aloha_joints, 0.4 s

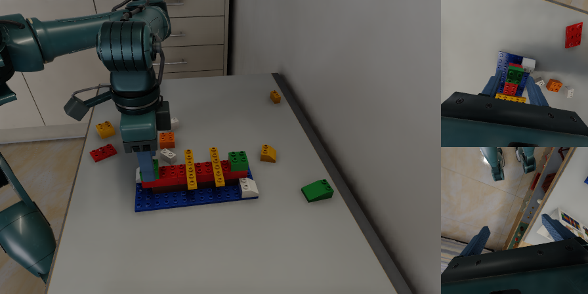R joints 114 17 -68 94 -63 115 -92, 351 -34 285, 0 0 -100, 0 100 0, 110. L joints 61 86 -46 126 97 -103 97, 324 363 83, 0 0 -100, -83 56 0, 51. Torso joints 255. Base. Camera 691 183 463, -54 52 -66, 68 73 2
[1.061, 1.496, -0.810, 2.204, 1.692, -1.798, 1.685, 0.47, 1.988, 0.293, -1.185, 1.637, -1.092, 2.010, -1.607, 1.00, 0.255, 0.000, 0.000, 0.000]

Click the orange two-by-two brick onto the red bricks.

[1.121, 1.462, -0.757, 2.181, 1.747, -1.900, 1.706, 0.47, 1.988, 0.292, -1.185, 1.637, -1.092, 2.010, -1.607, 1.00, 0.255, 0.000, 0.000, 0.000]
